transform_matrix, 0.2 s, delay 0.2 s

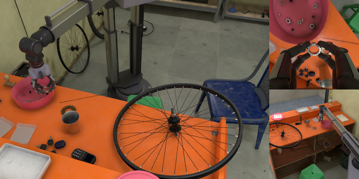R 636 -817 125, 0 0 -100, 3 100 0, 17, tips 19 -16 146, 18 17 146, -18 19 146, -18 -18 146. Camera 1584 -861 957, -62 36 -70, 49 87 1
matrix: -0.999 0.033 0.004 0.636 0.033 0.999 0.001 -0.817 -0.004 0.001 -1.000 0.125; gripper: 0.017; thumb: 0.019 -0.016 0.146; index: 0.018 0.017 0.146; middle: -0.018 0.019 0.146; ring: -0.018 -0.018 0.146

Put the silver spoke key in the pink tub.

matrix: -1.000 0.010 -0.007 0.588 0.010 1.000 -0.002 -0.864 0.007 -0.002 -1.000 0.125; gripper: 0.002; thumb: 0.019 -0.004 0.141; index: 0.019 0.000 0.140; middle: -0.017 -0.001 0.139; ring: -0.017 0.001 0.138
